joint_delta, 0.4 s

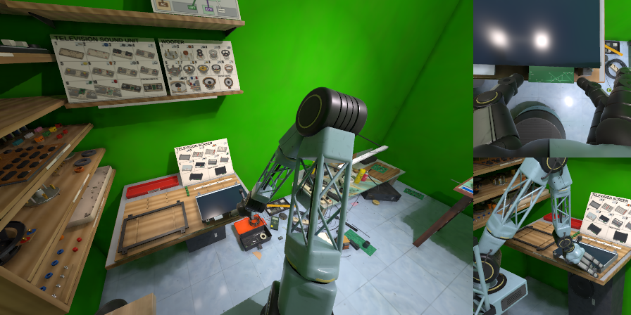R joints 45 31 32 142 17 -21 52, 586 -118 55, 53 -2 -85, -2 -100 2, 105, tips 0 -68 176, 30 119 162, 0 60 178, -30 118 163. Torso joints 505. Base. Camera 22 167 838, 77 -34 -54, -40 -91 0

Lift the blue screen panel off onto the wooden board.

R495503497491501507496495t500502500i500506495m500495500r500505496 B500500500
